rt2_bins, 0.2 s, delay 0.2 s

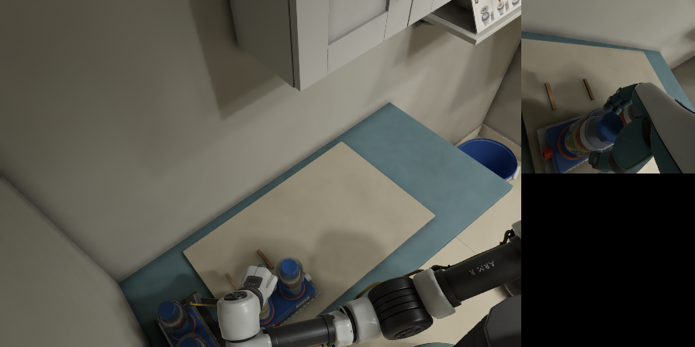R 568 -330 1030, 0 0 -100, -41 -91 0, 61, tips 15 8 124, 24 84 126, 6 84 126, -10 43 56, -22 42 51. Base. Camera 524 27 1965, -4 -60 -80, -97 21 -12

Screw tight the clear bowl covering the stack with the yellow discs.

0 128 127 128 128 128 184 61 128 123 128 128 133 128 128 133 128 128 128 129 128 128 128 128 128 128
